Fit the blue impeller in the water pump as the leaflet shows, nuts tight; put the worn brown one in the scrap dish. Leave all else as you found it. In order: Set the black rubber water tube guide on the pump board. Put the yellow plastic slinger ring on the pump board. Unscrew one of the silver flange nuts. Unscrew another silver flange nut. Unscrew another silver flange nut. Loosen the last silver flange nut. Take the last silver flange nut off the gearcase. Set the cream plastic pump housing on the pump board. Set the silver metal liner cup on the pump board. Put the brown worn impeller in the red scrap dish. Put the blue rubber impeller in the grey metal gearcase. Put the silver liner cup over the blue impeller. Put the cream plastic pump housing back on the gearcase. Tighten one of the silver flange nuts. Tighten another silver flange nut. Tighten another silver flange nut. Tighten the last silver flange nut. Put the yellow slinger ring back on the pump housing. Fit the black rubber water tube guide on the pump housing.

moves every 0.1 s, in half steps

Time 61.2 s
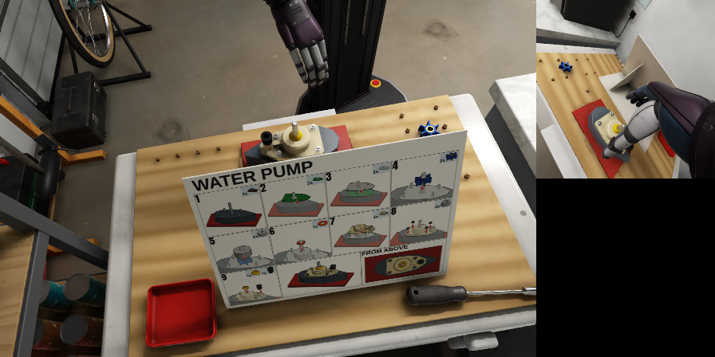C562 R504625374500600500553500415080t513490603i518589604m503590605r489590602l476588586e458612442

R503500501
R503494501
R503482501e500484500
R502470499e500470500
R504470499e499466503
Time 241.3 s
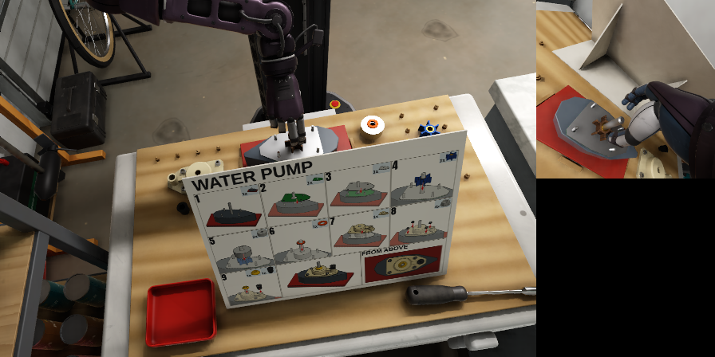C562 R496651354500600500516500401050t513508604i520572606m505570605r491534555l482533550e429583383

R502562502i500496500
R500554502t500504500i500499500m500498500
R500542502500498500500t499500500m500499500
R500530502t499500500i500499500
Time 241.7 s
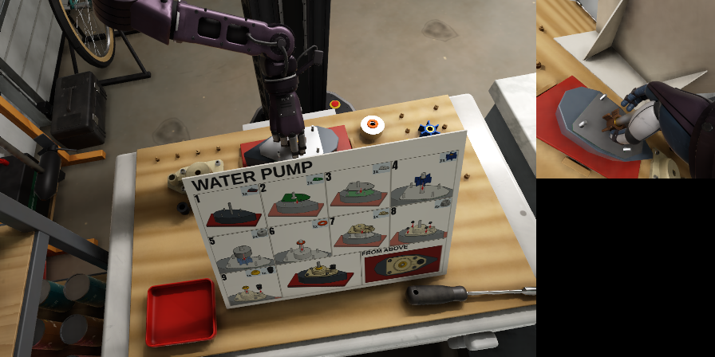C562 R496662354500600500516500401043t513512605i520569606m505567605r491534555l482533550e431589381

hold
hold
hold
R502500502t500506500i500494500m500494500
Rt500502500i500498500m500499500
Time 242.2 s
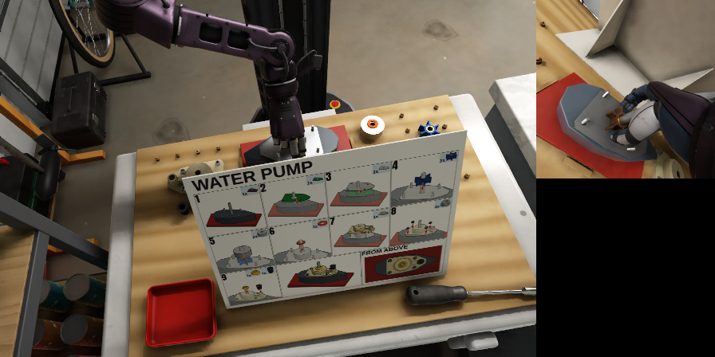C562 R496663354500600500516500401042t512512605i520567606m505566605r491534555l482533550e431590381

Rt501507499i500497499m500497499r500500499l500500499
Rt500504500i500494500m500495500r500500501l500500501
Rt500504500i500495500m500495500l500500501
Rt500498500i500495500m500496500r500500501l500500501
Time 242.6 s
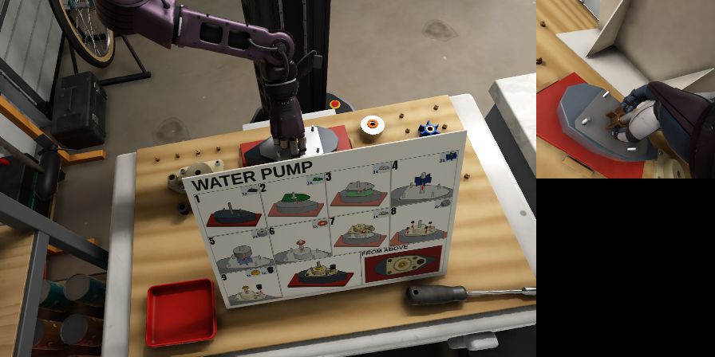C562 R496664354500600500516500401031t513516604i520560606m505561605r491534556l482533550e431591381

Rt500501500i500499500m500499500
Rt500505499i500498499m500498499r500500499l500500499
Rt501511498i500496499m500496499r500500497l501500498
Rt501513498i499494499m500495499
R502494502m500495499l501501498
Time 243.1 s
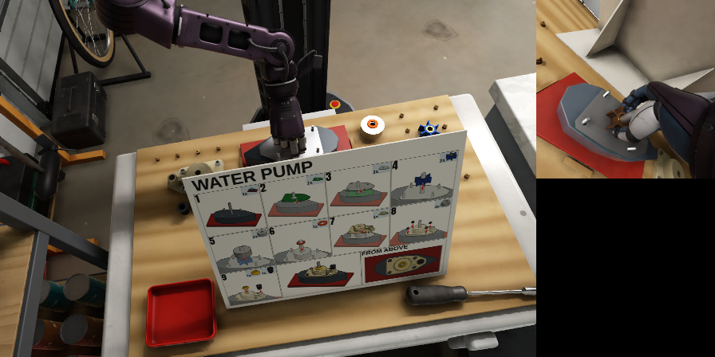C562 R496664354500600500516500401027t513518604i520557605m505559605r492534554l482533549e431591381

R502476500t501512498m500495498r500500498l501500498
R502452500t501512498i500495499m500494498r500500498
R502426500t501513497r500500498l500500498
R502408502r500500498l500500498
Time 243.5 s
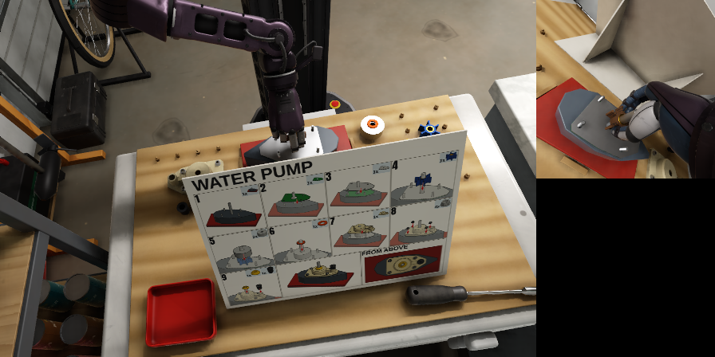C562 R496656354500600500516500401026t513518604i519556605m506558605r492534552l483533547e429587382

R502406502e487456519
R500414500r500500498l500500498e487458519
R492438497
R477466490
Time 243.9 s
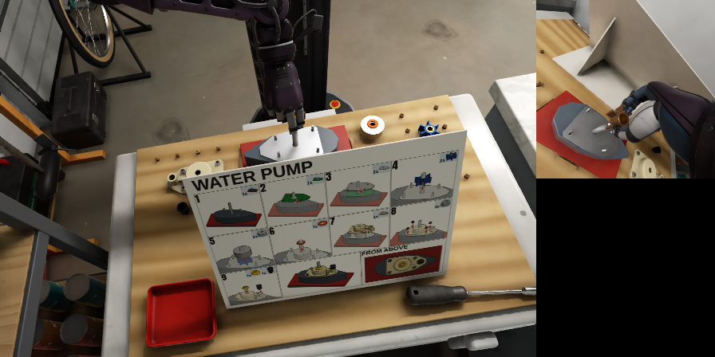C562 R496640354500600500516500401026t513519604i519556605m506558605r492534549l482533545e426580386

R450496478500498500500m499493498r500501498l500501499
R429514465500494500500
R416526452500494500500
R416528444500494500500
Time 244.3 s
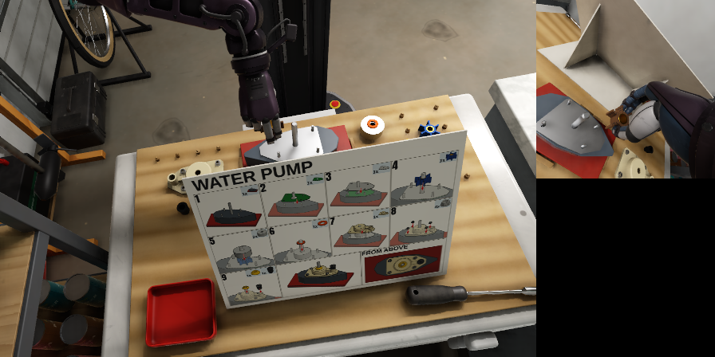C562 R484642347500600500519500402026t513519604i519556605m505559605r492535548l482534544e416586394

R421526438500494502500
R425526433r500501499l500501499
R427526429498496500500e481530517
R427524429498494500500
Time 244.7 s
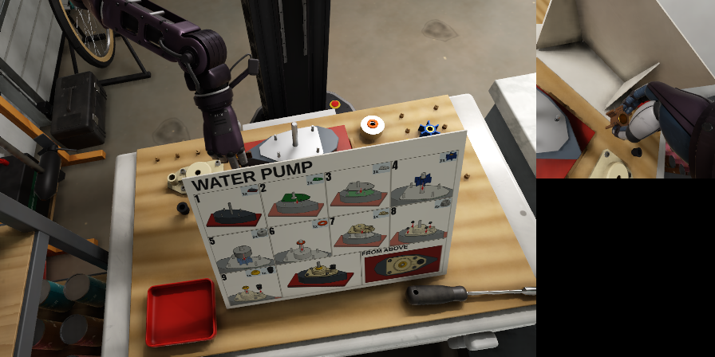C562 R468647334499600500523501403026t513519604i519556605m505559605r492535547l482535543e411591399

R428524427498494500500
R430522423498494500500
R436522420
R440520416500496500500
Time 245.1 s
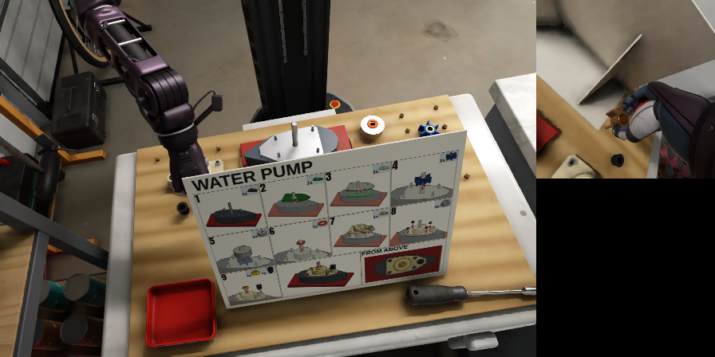C562 R454652320500600500526500404026t513519604i519556605m505559605r492536547l482535543e412593397

R446520418500496500500
R454518423498496500500
R472510450
hold
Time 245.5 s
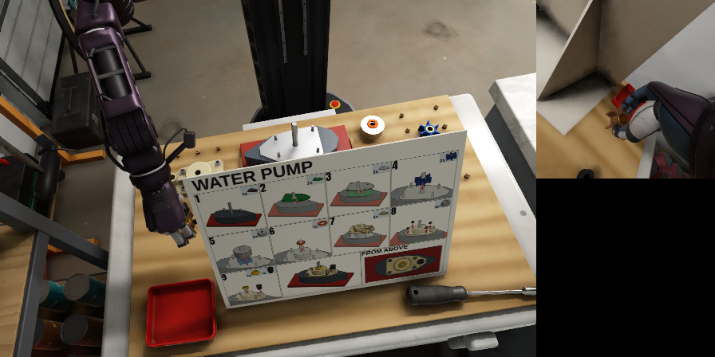C562 R445655305500600500529500404026t513519604i519556605m505559605r492536547l482535543e419595390

hold
R502498504
hold
hold
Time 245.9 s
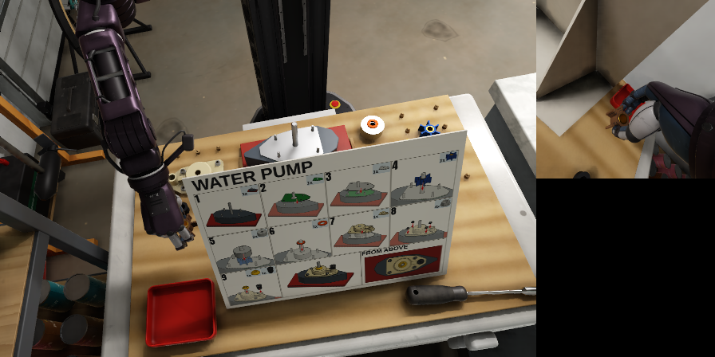C562 R444655305500600500529500404026t513519604i519556605m505559605r492536547l482535543e419595389

R502498504
R502498506 B500499501
R503498508 B500497502
R503498510 B500495503
